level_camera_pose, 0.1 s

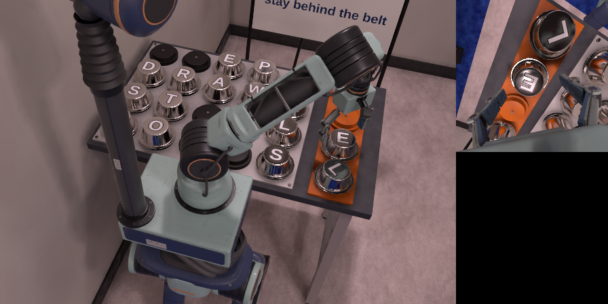R 370 1050 950, 0 100 0, -90 0 -44, 126. Base. Camera 1127, 2 77 64, 100 -3 0
R592762487500600500410500456126 B500500500

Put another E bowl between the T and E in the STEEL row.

R594762487501600500410501456126
